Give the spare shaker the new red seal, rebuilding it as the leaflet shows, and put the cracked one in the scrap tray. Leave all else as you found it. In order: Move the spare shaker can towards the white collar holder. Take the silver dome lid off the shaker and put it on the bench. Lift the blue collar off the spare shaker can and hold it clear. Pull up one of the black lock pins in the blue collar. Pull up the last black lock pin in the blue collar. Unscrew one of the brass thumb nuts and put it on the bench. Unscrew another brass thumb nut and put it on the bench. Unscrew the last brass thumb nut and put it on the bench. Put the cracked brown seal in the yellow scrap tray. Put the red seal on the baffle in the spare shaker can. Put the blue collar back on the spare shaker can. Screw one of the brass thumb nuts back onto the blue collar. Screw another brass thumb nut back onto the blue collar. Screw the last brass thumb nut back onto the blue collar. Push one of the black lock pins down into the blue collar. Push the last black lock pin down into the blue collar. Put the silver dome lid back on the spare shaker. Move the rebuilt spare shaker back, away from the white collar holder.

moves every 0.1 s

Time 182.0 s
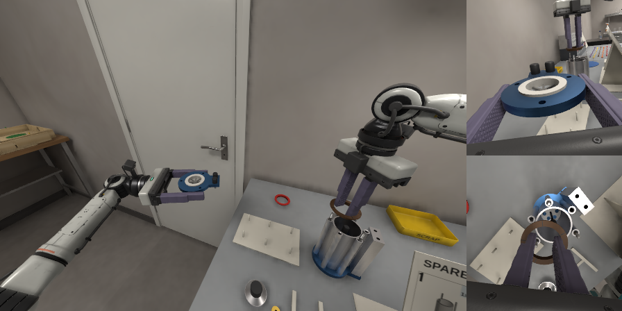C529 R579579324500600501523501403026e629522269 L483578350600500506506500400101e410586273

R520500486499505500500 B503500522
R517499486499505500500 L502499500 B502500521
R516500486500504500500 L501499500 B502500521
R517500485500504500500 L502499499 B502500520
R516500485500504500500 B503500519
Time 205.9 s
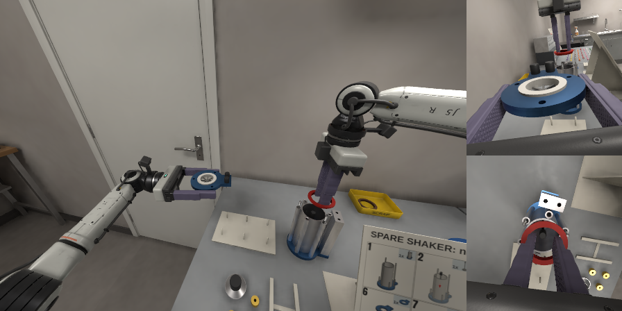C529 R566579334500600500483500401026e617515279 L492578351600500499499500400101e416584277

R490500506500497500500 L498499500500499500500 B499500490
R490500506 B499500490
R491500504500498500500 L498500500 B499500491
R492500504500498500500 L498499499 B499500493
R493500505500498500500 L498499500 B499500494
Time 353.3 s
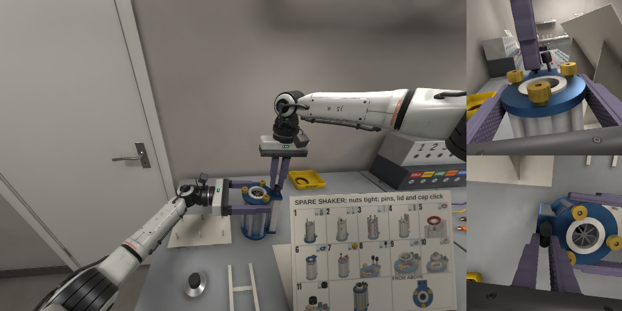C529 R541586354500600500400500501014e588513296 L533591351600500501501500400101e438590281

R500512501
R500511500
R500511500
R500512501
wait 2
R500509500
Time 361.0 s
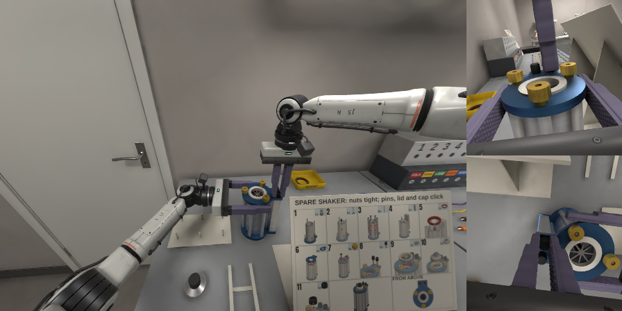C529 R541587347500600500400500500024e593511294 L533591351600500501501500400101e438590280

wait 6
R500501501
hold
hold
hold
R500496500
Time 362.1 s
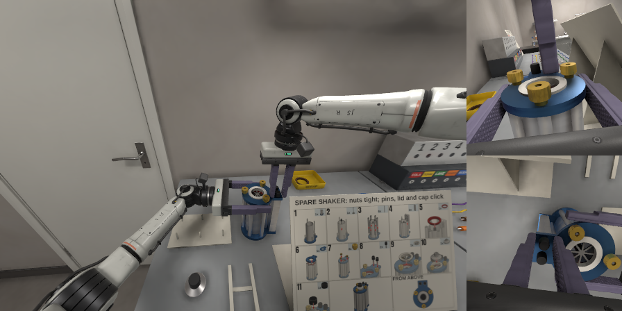C529 R541587347500600500400500500026e592511294 L533591351600500501501500400101e438590280

R500490499500498500504
R498479498500490500500
R495470497500481500513
R491463494500468500500
R487459491500457500512
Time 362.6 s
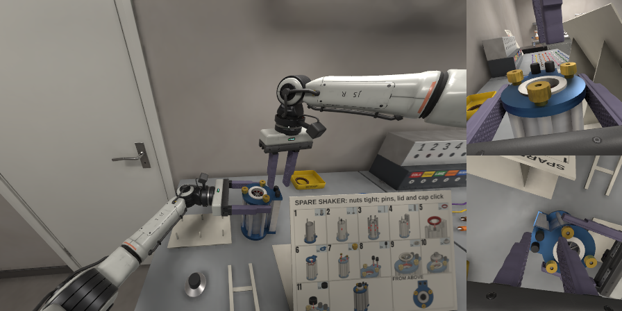C529 R538574346500600500405500470039e591507292 L533591351600500501501500400101e438590280

R481460488500452500500e489486496
R476464484500450500513
R470473480500449500500
R466483478500449500507
R464496476500450499500
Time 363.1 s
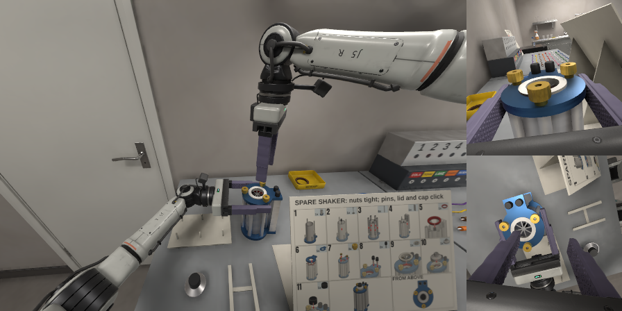C529 R524557336500600501470501405071e584502292 L533591351600500501501500400101e438590280

R463508475500450499500
R464518476499449500500e483508508
R465524477499449500500
R468529479499450500500
R470534481500450500500
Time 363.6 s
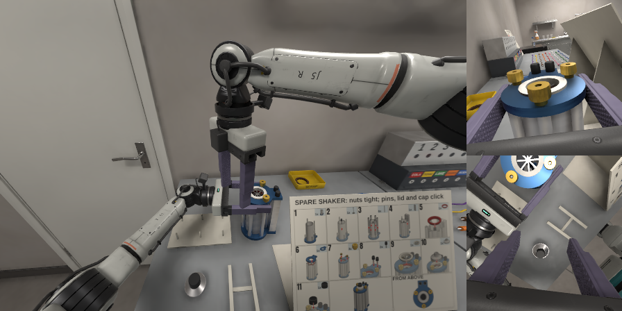C529 R505567322501600500563500422071e574508297 L533591351600500501501500400101e438590280

R472537482500449501500
R474538482499449501500e484521509
R476539484500449500500
R477540485500449500500
R478541485500450500500
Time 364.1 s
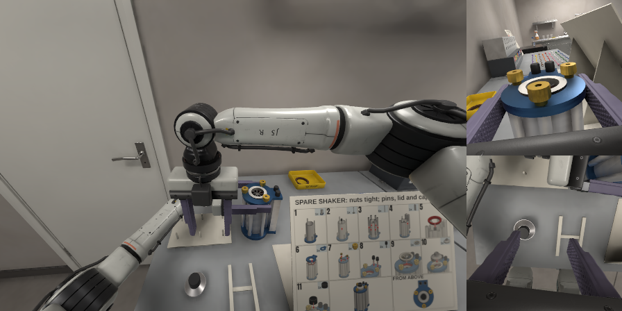C529 R490588313500600500600500510071e565521302 L533591351600500501501500400101e438590280

R479542486500450500500
R480543487500450500500
R482543489500452500500
R486539491500461500500
R490534493500471501500
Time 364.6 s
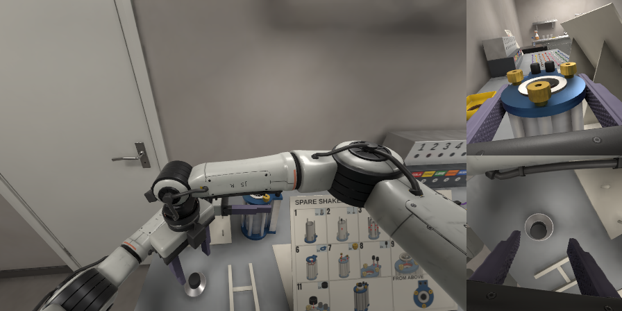C529 R480611306501600500554500584071e554535303 L533591351600500501501500400101e438590280

R494524496500483501500
R498515498500494500500
R499507500
R500502500501500500500
hold
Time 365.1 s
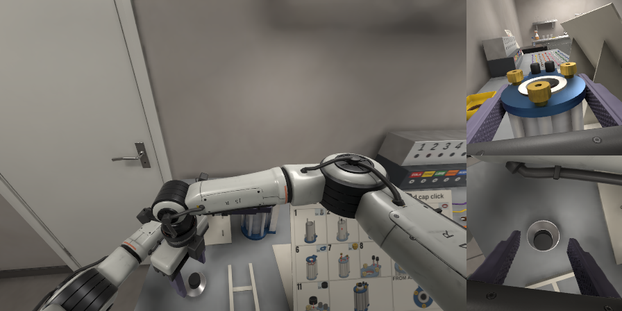C529 R478619304500600500540500591071e552540303 L533591351600500501501500400101e438590280

hold
R500501501
R501504501
R501509500
R500513500
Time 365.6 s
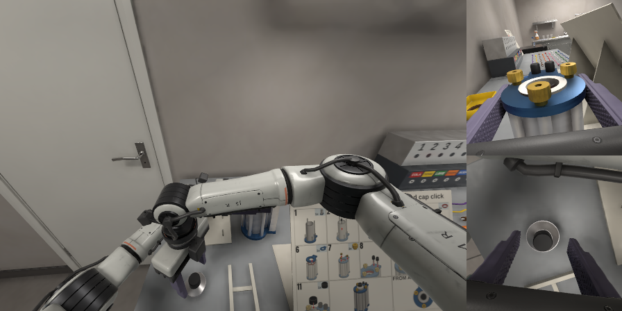C529 R479621305500600501541499591071e552541303 L533591351600500501501500400101e438590280

R499517500
R500519500
R501516500
R500512500
hold
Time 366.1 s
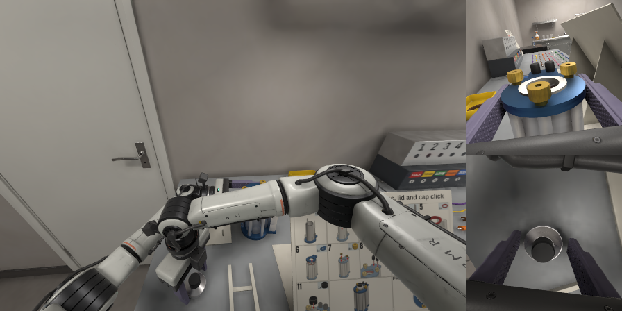C529 R478630304500600501541499591071e552545303 L533591351600500501501500400101e438590280

R500502500
hold
R500500501500500500475
hold
R500500500
hold
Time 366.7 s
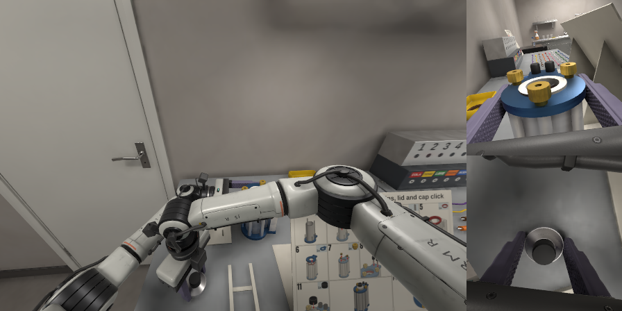C529 R478630305500600501541499591057e551546303 L533591351600500501501500400101e438590280

hold
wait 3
R500495500
R501489499
R503477498
R506466496499500500500
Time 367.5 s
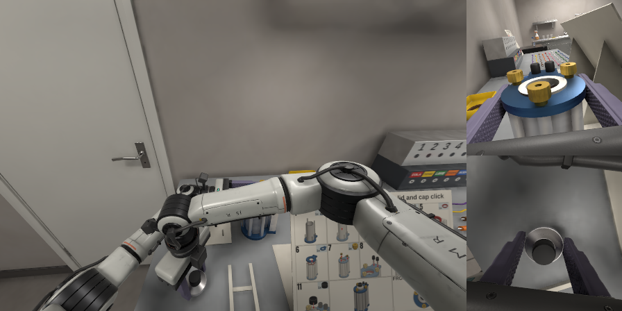C529 R479625304500600501541499591057e553543303 L533591351600500501501500400101e438590280

R510455493e513471501
R514449492499500500500
R518446494
R521446497499502499500
R524449503499507499500
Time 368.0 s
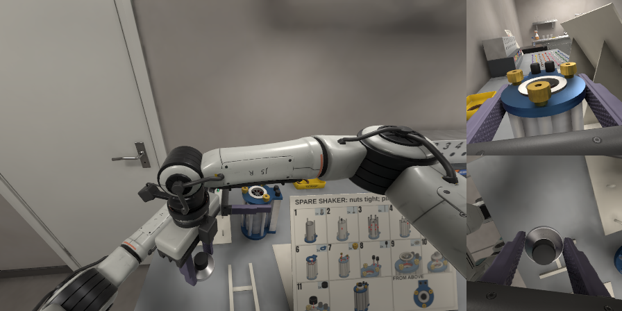C529 R488597301500600500542500591057e563526303 L533591351600500501501500400101e438590280

R527453510499513500500
R530460520499524500500
R532468530500534499500
R533478539500540499500
R533486544500543499500e520491494
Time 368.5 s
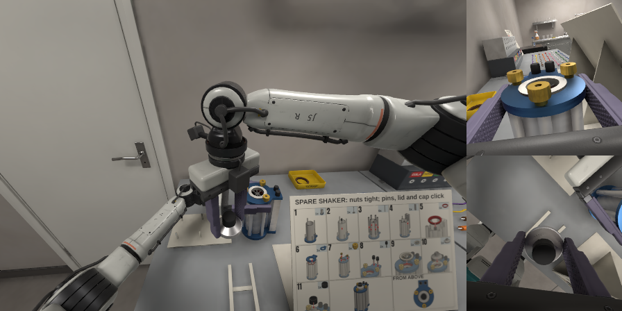C529 R504577314500600500581501558057e578517300 L533591351600500501501500400101e438590280

R532493548500544500500e515494496
R530498550501544500500e509498498
R528501551501544499500e503500499
R526503550500542499500
R522507543501536500500
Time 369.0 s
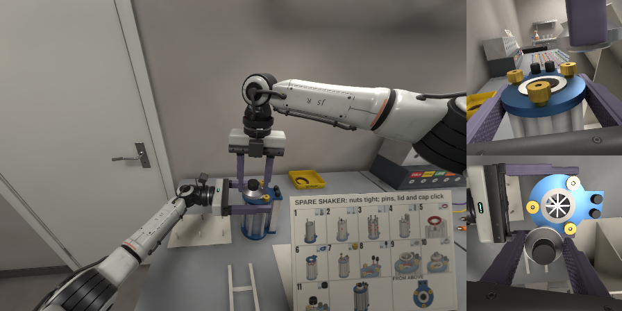C529 R520576342500600498597500477057e581517299 L533591351600500501501500400101e438590280

R517510534501528500500
R510510521501517499500
R504509510501508499500
hold
R500501501
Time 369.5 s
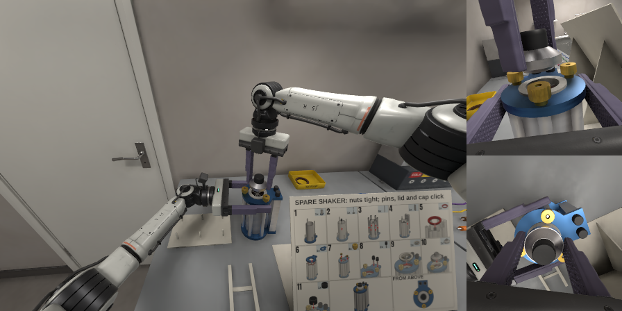C529 R526580352500600500586500449057e579520300 L533591351600500501501500400101e438590280

hold
hold
hold
R499500499
hold
R499502499
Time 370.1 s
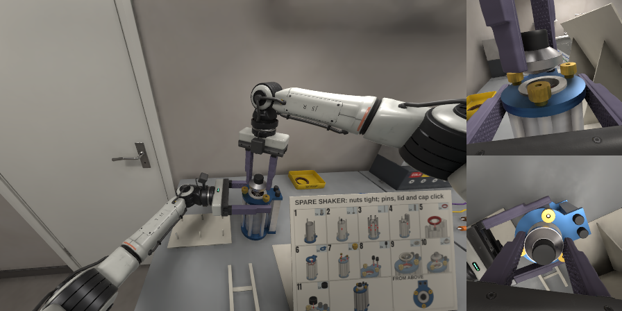C529 R525580352500600500586500450057e579520300 L533591351600500501501500400101e438590280

R500504499
R500505500
R500505501
R500505500
R500505500
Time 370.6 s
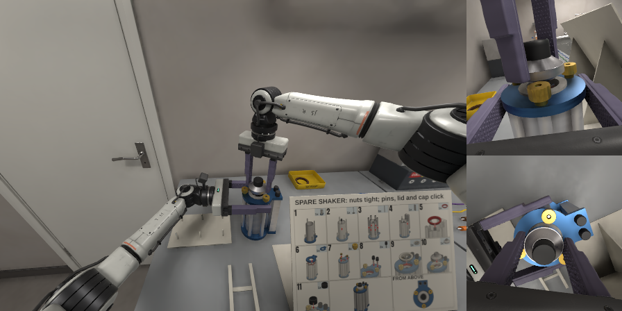C529 R525583352500600500586500450057e580521301 L533591351600500501501500400101e438590280

R501505500
R500505500
R500504500
R500504500
R500505501
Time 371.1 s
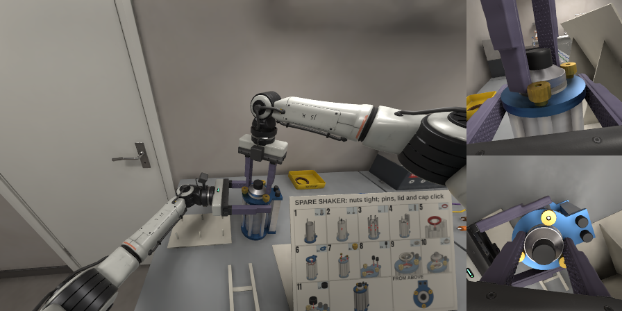C529 R525586352500600500586500450057e580522301 L533591351600500501501500400101e438590280

R500505501
R500505500
R500507500
R500509500
R500511500
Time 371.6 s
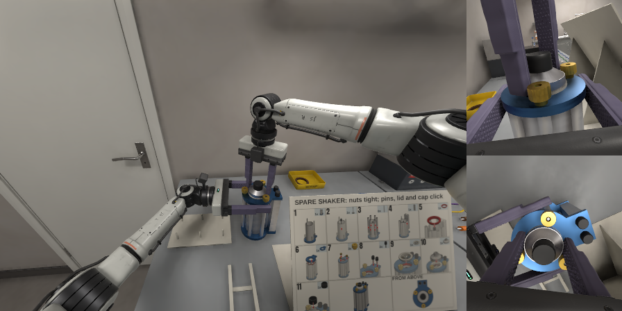C529 R525587352500600500586500450057e580523301 L533591351600500501501500400101e438590281

hold
hold
R499508500
R499505500
R499502500
R499499500
R499498500
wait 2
R500500500
hold
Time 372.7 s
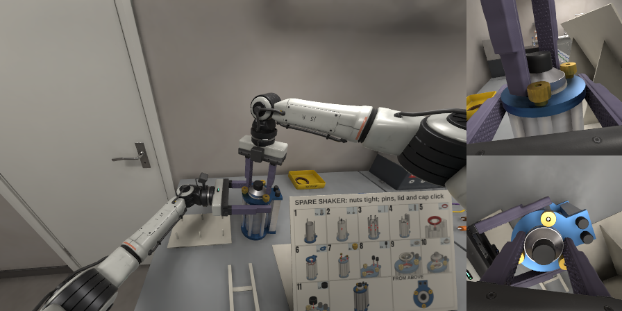C529 R526586352500600500586500450057e581523301 L533591351600500501501500400101e438590280

hold
hold
R500500500500500500515
R500500500500500500513
hold
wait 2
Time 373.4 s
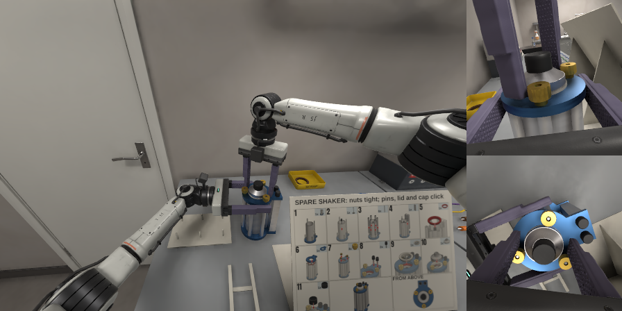C529 R525586352500600500586500450070e581522301 L533591351600500501501500400101e438590280

hold
hold
hold
L500500500
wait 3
R500496500 L500500500500500500514
R500490500
R501483499
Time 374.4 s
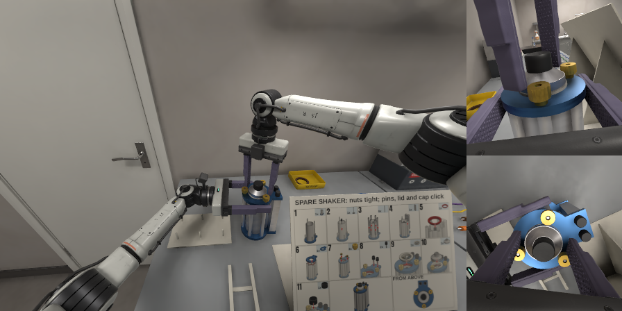C529 R526583351500600500586500450070e580522301 L533591351600500501501500400107e438590280

R504477498
R511471494
R518467489
R525464484
R531464480
